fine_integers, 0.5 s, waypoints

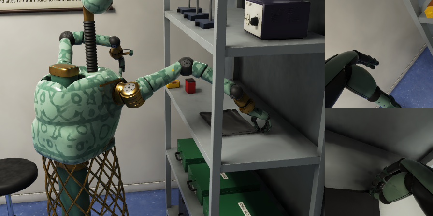R 404 -559 15, 28 12 -95, 33 -94 -2, 6, tips 13 33 103, 18 50 104, 4 53 104. L 458 210 118, 0 0 -100, -82 -57 0, 81, tips 13 10 103, 18 -89 104, 3 -89 105. Camera -1054 -1148 665, 76 55 -34, 59 -81 -1
40393,-55877,1501,-29962,-5093,-4592,569,1342,3319,10255,1772,4954,10397,352,5341,10417,45827,21022,11754,-27831,14537,-56,8060,1270,1029,10332,1783,-8900,10427,347,-8949,10526

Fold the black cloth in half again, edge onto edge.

40122,-55251,1452,-29955,-5104,-4575,34,1221,3502,10422,1729,4685,10503,350,4697,10470,45841,21004,11746,-27833,14541,-50,8060,1268,1029,10332,1783,-8898,10428,347,-8947,10526
